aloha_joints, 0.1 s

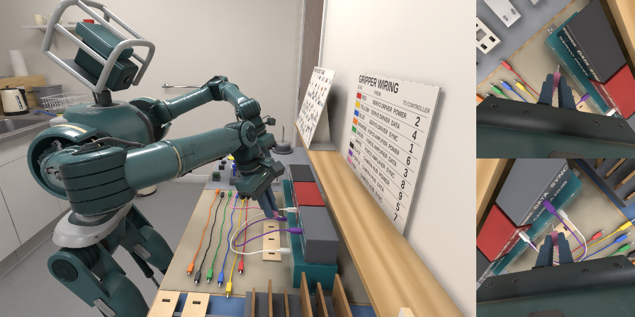R joints 109 46 -102 106 -93 75 -86, 517 -185 145, 36 5 -93, -51 -82 -24, 11. L joints 113 27 -106 98 -90 77 -71, 518 91 145, 34 3 -94, 58 -79 18, 11. Torso joints 357. Base. Camera 492 -765 506, -9 93 -36, 100 9 -1
[1.966, 0.466, -1.856, 1.716, -1.573, 1.338, -1.239, 0.10, 1.907, 0.809, -1.784, 1.848, -1.631, 1.303, -1.499, 0.10, 0.357, 0.000, 0.000, 0.000]

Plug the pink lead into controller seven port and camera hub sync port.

[1.941, 0.358, -1.826, 1.663, -1.576, 1.281, -1.311, 0.00, 1.888, 0.898, -1.768, 1.852, -1.604, 1.251, -1.699, 0.00, 0.358, 0.000, 0.000, 0.000]
